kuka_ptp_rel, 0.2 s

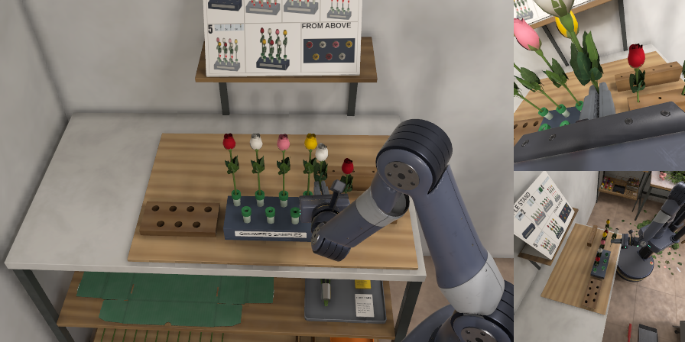R joints -16 37 115 66 -59 -26, 538 -44 1014, 74 -61 -29, -63 -77 0, 4. Torso joints 529. Base. Camera -80 624 2014, 55 -42 -72, -65 -76 -5

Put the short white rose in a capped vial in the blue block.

PTP_REL {A1 -2.00, A2 1.95, A3 -5.70, A4 4.73, A5 0.91, A6 -4.88}
GRIP(0.3)
